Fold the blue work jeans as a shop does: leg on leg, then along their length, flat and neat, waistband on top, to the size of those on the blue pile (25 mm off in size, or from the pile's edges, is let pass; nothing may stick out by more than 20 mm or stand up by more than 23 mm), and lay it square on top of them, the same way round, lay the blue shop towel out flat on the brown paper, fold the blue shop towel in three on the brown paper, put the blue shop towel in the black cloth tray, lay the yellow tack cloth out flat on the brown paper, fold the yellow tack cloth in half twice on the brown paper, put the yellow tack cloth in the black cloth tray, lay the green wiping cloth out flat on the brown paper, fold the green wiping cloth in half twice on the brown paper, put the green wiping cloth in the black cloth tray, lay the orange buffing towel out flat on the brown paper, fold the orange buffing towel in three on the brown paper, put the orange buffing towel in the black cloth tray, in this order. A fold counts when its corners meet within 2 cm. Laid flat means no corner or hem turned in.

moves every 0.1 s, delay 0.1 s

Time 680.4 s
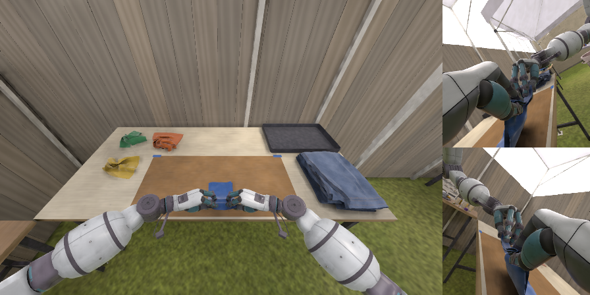C542 R508658333433570522433429522000t521542654i526563655m507562655e627638227 L488658333568570522433571478000t521452654i532434656m506436654e354623241 E500542

hold
hold
R503489505499502497500 L498489506499499503500
R501478511498505495500e522479521 L499479511498497505500
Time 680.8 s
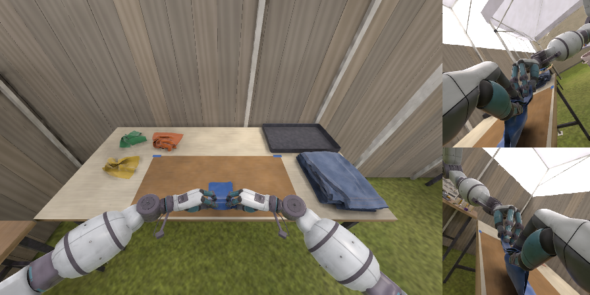C542 R508658333433570522433429522000t521542654i526563655m507562655e627638227 L488658333568570522433571478000t521452654i532434656m506436654e354623241 E500542

R501472513498506494500 L499474513498497506500
R500474512498506494500 L499475513498497506500
R499474511498506495500 L500474512498497506500e485464532
R499473511498507495500 L500473512499497506500e490470527
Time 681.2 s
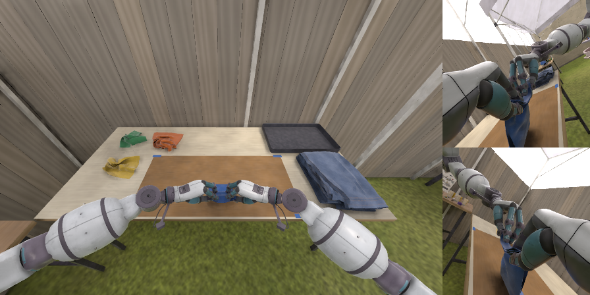C542 R508649338440576525430435530000t521542654i527563655m507562655e635630237 L489648338562576522429565473000t521452654i532434656m506436654e347609254 E500542

R500474513498507496500 L500475514499497505500e495480521
R500474516499507497500 L500475517499497504500
R500477517498507497500 L500477518498496503500
R501476518498507496500 L499477518498496503500
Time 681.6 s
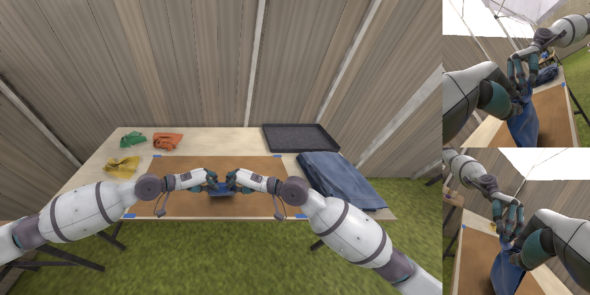C542 R507638344447580528430440539000t520542654i527562655m507562655e636628244 L490638344555580523426560469000t521452654i532434656m506436654e345600264 E500542

R501477518498507496500 L499477518499496504500
R501477517499507497500 L499477518499496504500
R501477517499508497500 L499477517499496504500
R501478517498508497500 L499477517499496504500
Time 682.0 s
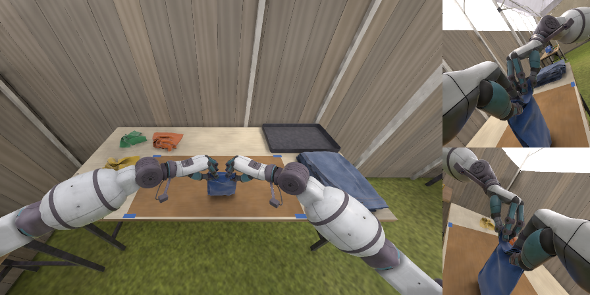C542 R507628351454583531432444547000t520542654i527562655m507563656e630632250 L490628351550583524426556463000t521452654i532434656m506436655e347600269 E500542

R501477517498507496500 L499477518499496504500
R501476517499507496500 L499477518498496503500
R501476517499508497500 L499477517498496503500
R500476515498509497500 L498476515499496504500
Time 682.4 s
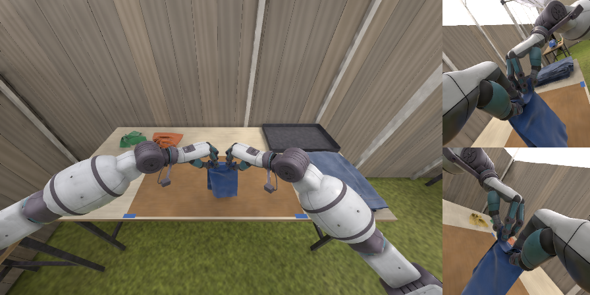C542 R507618358461586533435449556000t520542654i527562654m507563656e624635260 L490618358546586525425552458000t521452654i532434656m506436655e350600275 E500542

R500475513498510497500 L498475513499496504500
R501474513498510498500 L499474513499496503500
R501474513498510498500 L499474513499495502500
R501474513498510497500e479498529 L498474513499495503500
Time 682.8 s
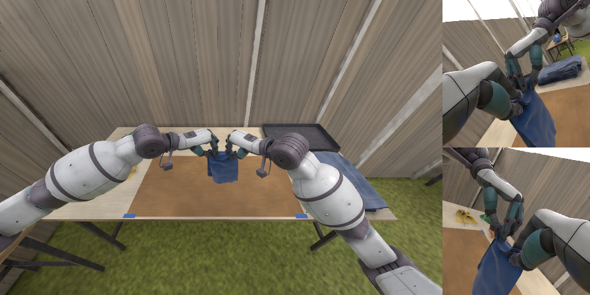C542 R507608364467588535442452566000t520542654i527562654m507563656e616636271 L490607364541588525426548453000t521452654i532435656m506436655e353598282 E500542

R501474512498510497500 L498475513498496503500
R501473512498510498500 L498474513498496503500
R500474512498510498500 L498475513499495503500
R500474513499510497500 L499474513499495503500
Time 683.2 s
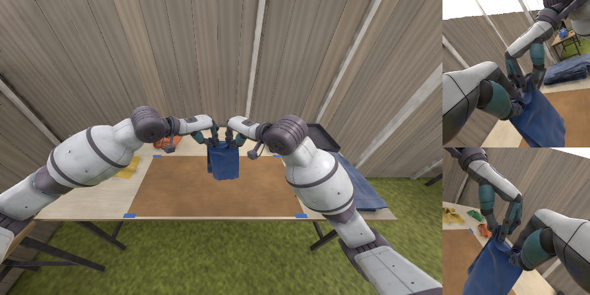C542 R507597370474590536451455575000t520542654i527562654m507563656e607634283 L490596370537589525427545448000t520452654i532435656m506436655e357595290 E500542

R501474513498510497500 L499474513499496503500
R502475512498509498500 L498476512499496503500
R502485507499506498500 L498485508499497502500
R502495503
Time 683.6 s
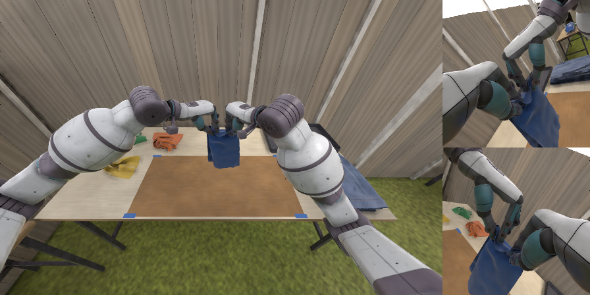C542 R507586375481591537460458582000t520542654i527562654m507563656e600629297 L490586375533591526429542443000t520452654i532435656m506435655e360591297 E500542

L498499500
hold
hold
hold
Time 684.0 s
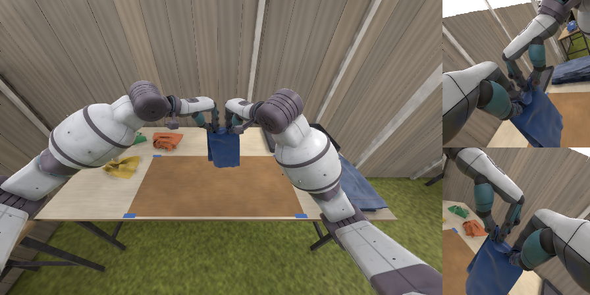C542 R507584376482591537462459583000t520542654i527562654m507563656e599628299 L491584375532591526430541442000t520452654i532435656m506435655e361591299 E500542

hold
hold
hold
hold
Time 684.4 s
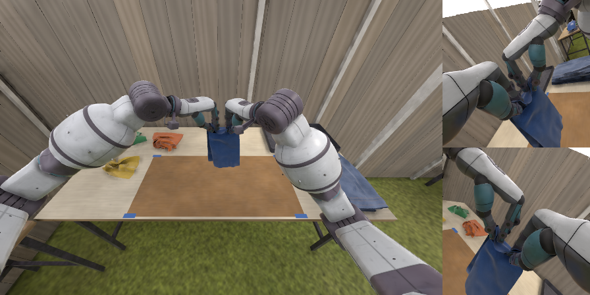C542 R507584376482591537462459583000t520542654i527562654m507563656e599628299 L491584375532591526430541442000t520452654i532435656m506435655e361591298 E500542

hold
hold
hold
hold
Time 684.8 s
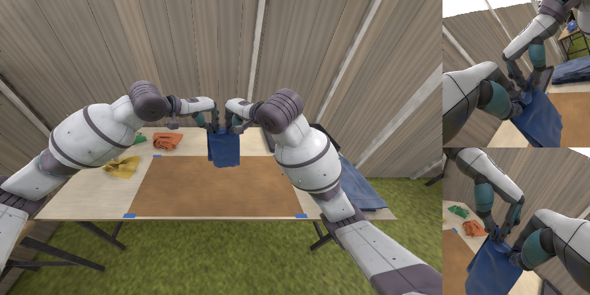C542 R507584376482591537462459583000t520542654i527562654m507563656e599628299 L491584375532591526430541442000t520452654i532435656m506435655e361591298 E500542

hold
hold
hold
hold
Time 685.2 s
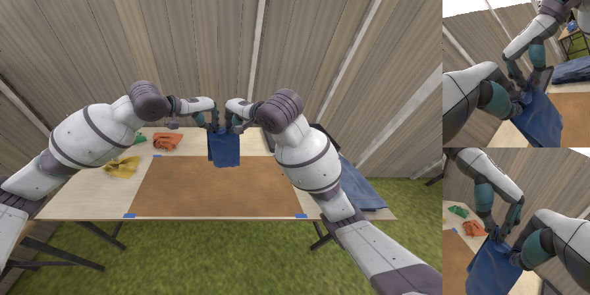C542 R507584376482591537462459583000t520542654i527562654m507563656e599628299 L491584375532591526430541442000t520452654i532435656m506435655e361591298 E500542

hold
hold
B500499500
B501496500
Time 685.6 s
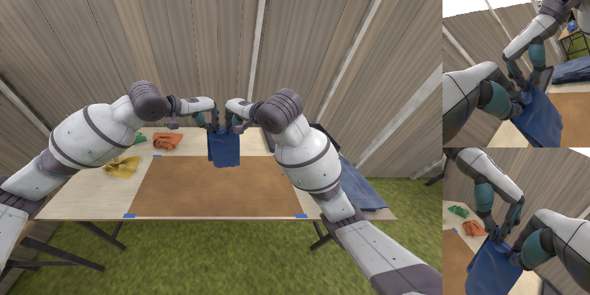C542 R507584376482591537462459583000t520542654i527562654m507563656e599628299 L491584375532591526430541442000t520452654i532435656m506435655e361591298 E500542

B502493500
B503491500
B504489500
B504486500
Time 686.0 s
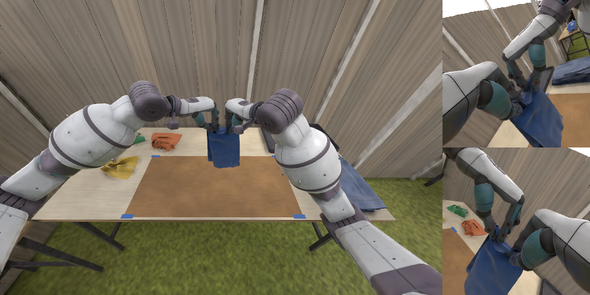C542 R507584376482591537462459583000t520542654i527562654m507563656e598628299 L491584375532591526430541442000t520452654i532435656m506435655e360591298 E500542

B505483500
B505481500
B506479500
B507477500
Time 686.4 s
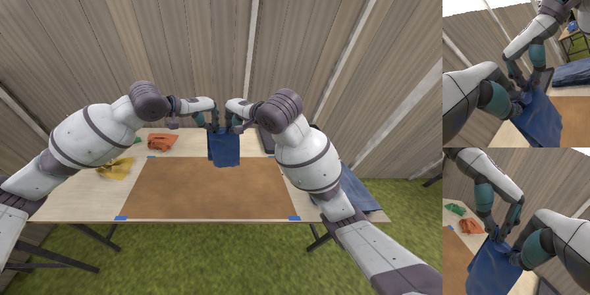C542 R507584376482591537462459583000t520542654i527562654m507563656e598628298 L491584375532591526430541442000t520452654i532435656m506435655e360591298 E500542

B508475500
B508473500
B508472500
B509470500
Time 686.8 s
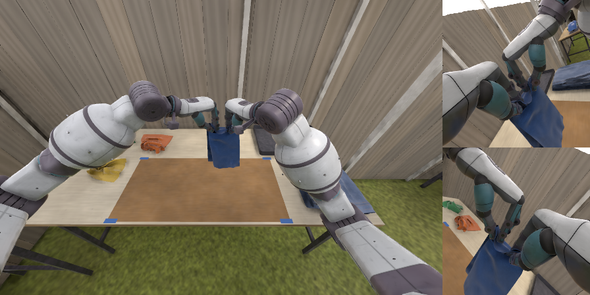C542 R507584376482591537462459583000t520542654i527562654m507563656e597628298 L491584375532591526430541442000t520452654i532435656m506435655e360591298 E500542

B510468500
B510466500
B510465500
B510464500
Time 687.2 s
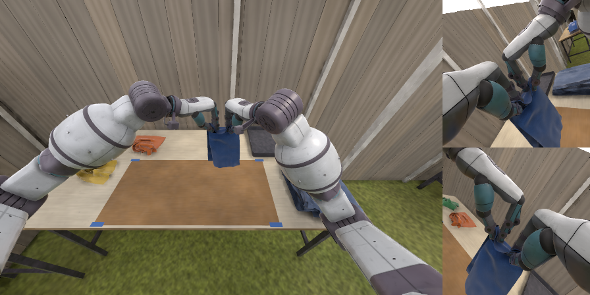C542 R507584376482591537462459583000t520542654i527562654m507563656e597628298 L491584375532591526430541442000t520452654i532435656m506435655e359591298 E500542

B511463500
B511462500
B512461500
B512461500
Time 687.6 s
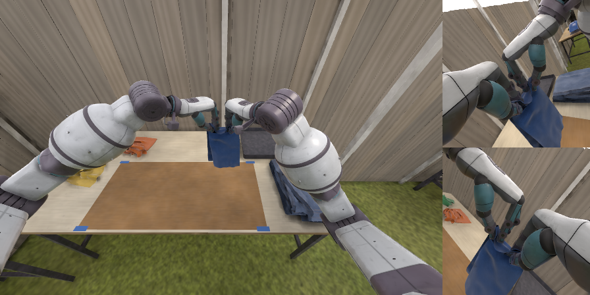C542 R507584376482591537462459583000t520542654i527562654m507563656e597628298 L491584375532591526430541442000t520452654i532435656m506435655e359591298 E500542

B512461500
B512461500
B512460500
B511460500
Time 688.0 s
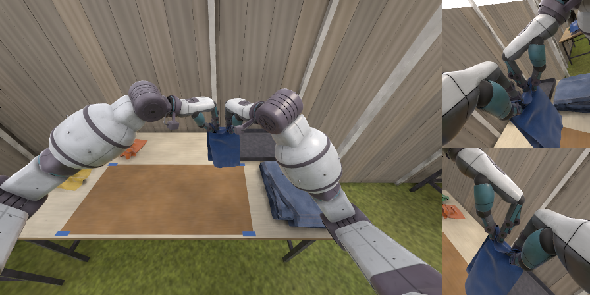C542 R507584376482591537462459583000t520542654i527562654m507563656e597628298 L491584375532591526430541442000t520452654i532435656m506435655e359591298 E500542

B511461500
B511461500
B512462500
B511463500
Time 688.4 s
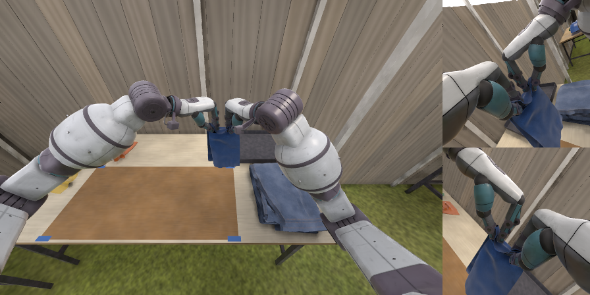C542 R507584376482591537462459583000t520542654i527562654m507563656e597628298 L491584375532591526430541442000t520452654i532435656m506435655e359591298 E500542

B511463500
B511464500
B510466500
B509467500
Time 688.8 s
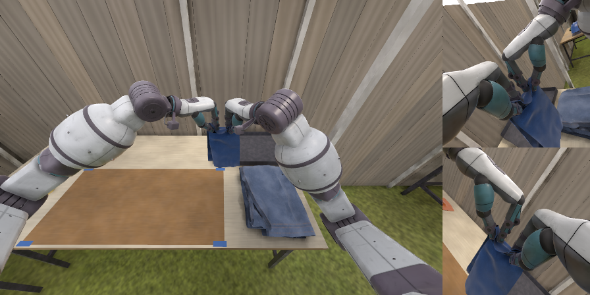C542 R507584376482591537462459583000t520542654i527562654m507563656e597628298 L491584375532591526430541442000t520452654i532435656m506435655e359591298 E500542

B509469500
B509471501
B509472500
B508474500
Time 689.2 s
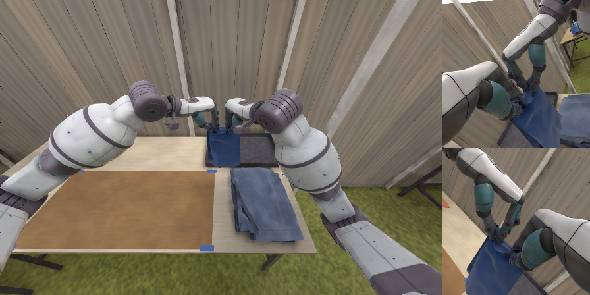C542 R507584376482591537462459583000t520542654i527562654m507563656e597628298 L491584375532591526430541442000t520452654i532435656m506435655e359591298 E500542

B507476500
B506478500
B506480500
B505483500
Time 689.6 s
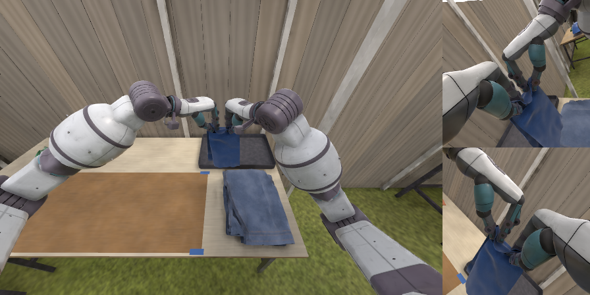C542 R507584376482591537462459583000t520542654i527562654m507563656e597628298 L491584375532591526430541442000t520452654i532435656m506435655e360591298 E500542

B504485500
B504487500
B503490500
B502493500
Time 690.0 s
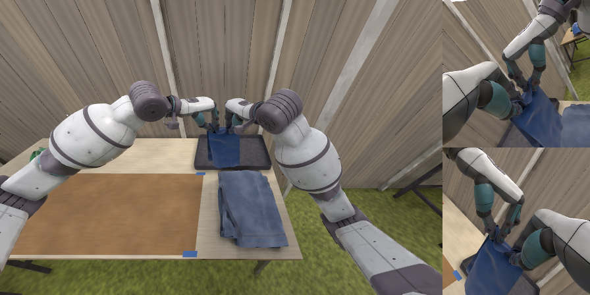C542 R507584376482591537462459583000t520542654i527562654m507563656e598628298 L491584375532591526430541442000t520452654i532435656m506435655e360591298 E500542

B502495500
hold
hold
hold
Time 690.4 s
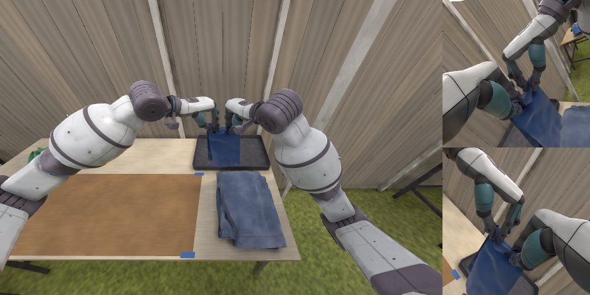C542 R507584376482591537462459583000t520542654i527562654m507563656e599628299 L491584375532591526430541442000t520452654i532435656m506435655e361591298 E500542

hold
hold
hold
hold
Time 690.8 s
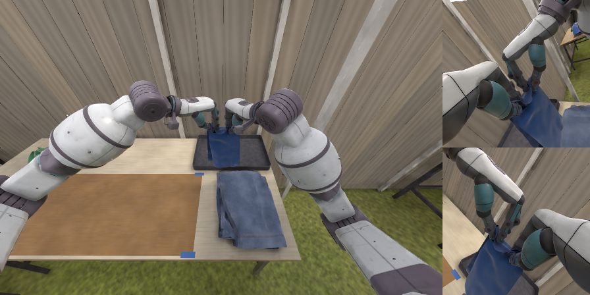C542 R507584376482591537462459583000t520542654i527562654m507563656e599628299 L491584375532591526430541442000t520452654i532435656m506435655e361591299 E500542

hold
R500500500500500500500 L500500500500500500500
hold
hold
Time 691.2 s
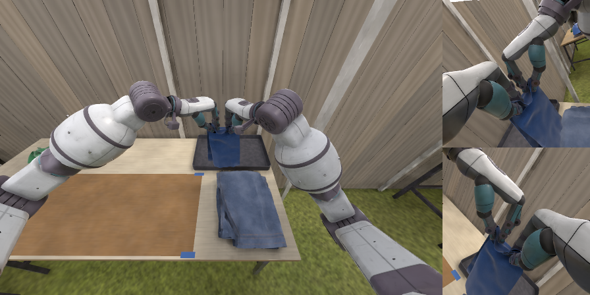C542 R507584376482591537462459583000t520542654i527562654m507563656e599628298 L491584375533591526430542442000t520452654i532435656m506436655e361591298 E500542

hold
hold
hold
hold
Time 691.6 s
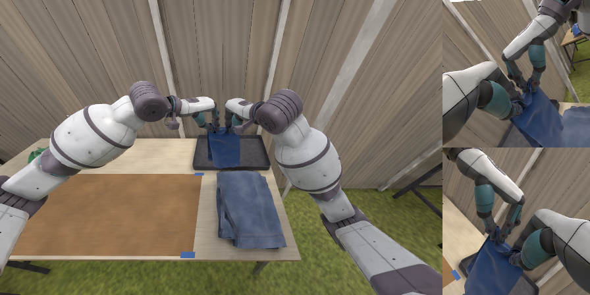C542 R507584376482591537462459583000t520542654i527562654m507563656e599628298 L491584375533591526430542442000t520452654i532435656m506436655e361591299 E500542

hold
hold
hold
hold
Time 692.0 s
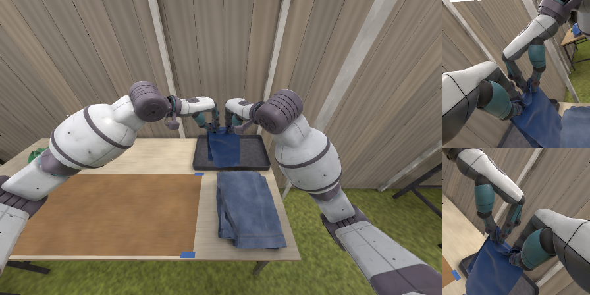C542 R507584376482591537462459583000t520542654i527562654m507563656e599628298 L491584375533591526430542442000t520452654i532435656m506436655e361591299 E500542

hold
hold
hold
hold
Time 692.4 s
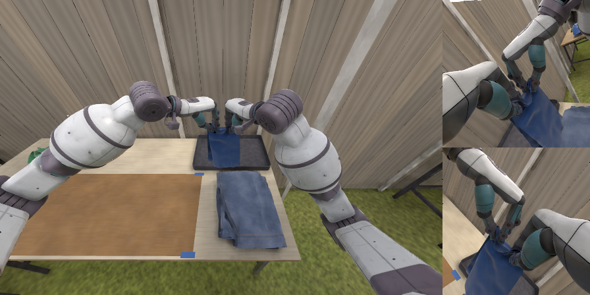C542 R507584376482591537462459583000t520542654i527562654m507563656e599628298 L491584375533591526430542442000t520452654i532435656m506436655e361591299 E500542

R509502513500501500500 L507503513
R518505525500502500500 L515505526
R523507531500502500500 L520507532500499500500
R524507532501502500500 L520507532
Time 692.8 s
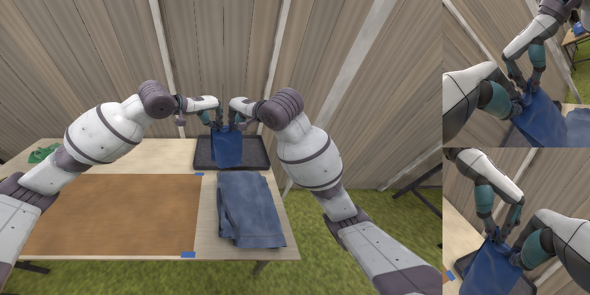C542 R511585382483591538463459583000t520542654i527562654m507563656e601627298 L496585382533591526430542442000t520452654i532435656m506436655e366592303 E500542

R523506531501503500500 L518507531
R522506529 L517506530501499501500
R522506529501502500500 L517506530501498500500
R523507530501503500500 L518507530501498500500
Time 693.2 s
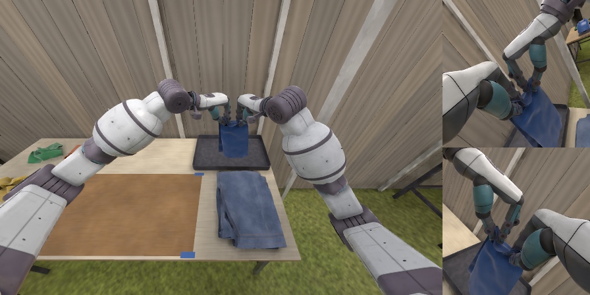C542 R520588395483591539465458584000t520542654i527562654m507563656e604626297 L504588395533591526431542441000t520452654i532435656m506436655e376594311 E500542

R524507531 L518508531
R524506531501503499500 L518507531
R523506531 L518506531501499501500
R523506530501503500500 L517507530501498500500
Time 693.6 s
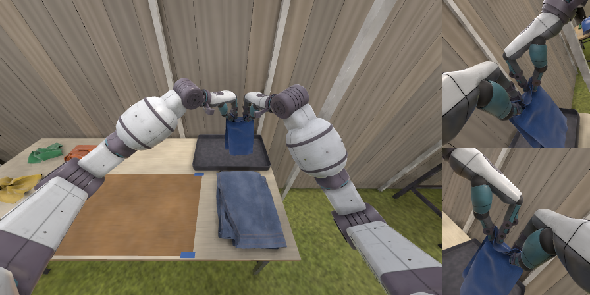C542 R529591408484590540468457585000t520542654i527562654m507563656e606624297 L513591408533590527431543441000t520452654i532435656m506435655e387596318 E500542

R524506530501503500500 L517507530e524497514
R524507530501503499500 L517507531
R524506531501503499500 L517505531502498501500
R523507530 L515508530
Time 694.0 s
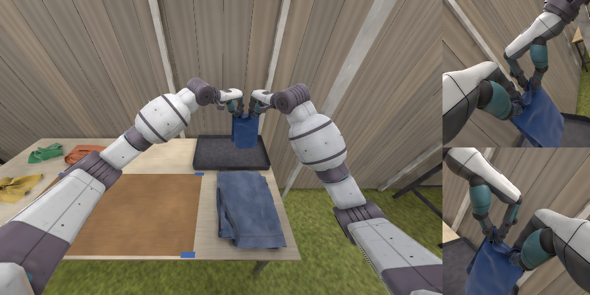C542 R538593421485590541471457585000t520542654i527562654m507563656e607622299 L522593422533590528433543440000t520452654i532435656m506435655e399595325 E500542

R516508528501502500500 L509509529501498500500
R508509527502502500500 L502509528501498500500
R503510526502502499500 L496511527501498500500
R502510526502502499500 L496510526502497500500
